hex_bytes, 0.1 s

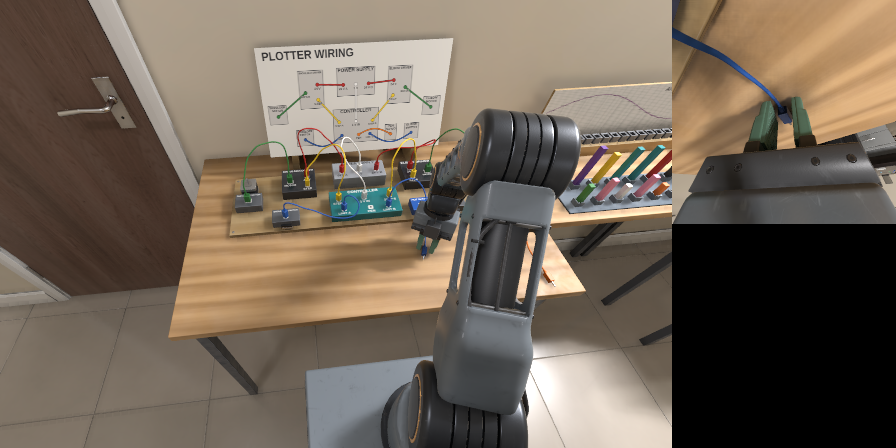R 229 672 471, -8 98 -19, 91 -1 -40, 21. Base. Head -7 52. Camera 693, 0 78 62, 100 0 0

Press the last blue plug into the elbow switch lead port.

7FB80480A800800800C77800800800800800
